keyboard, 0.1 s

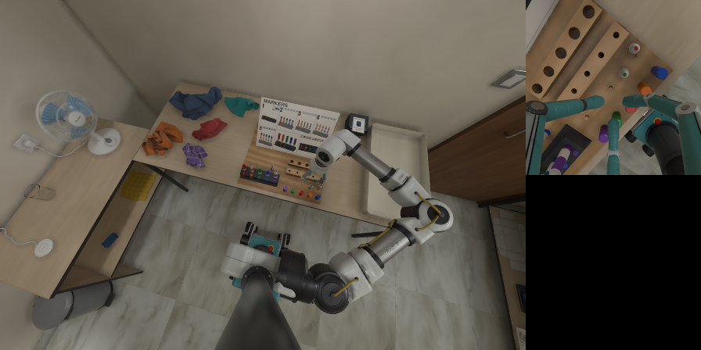R 239 854 313, -1 100 0, -12 0 -99, 28, tips 0 -20 200, 17 10 199, -18 10 199. Base. Camera 999, 0 93 36, 100 0 0

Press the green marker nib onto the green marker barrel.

> d7 f21 s2 x1
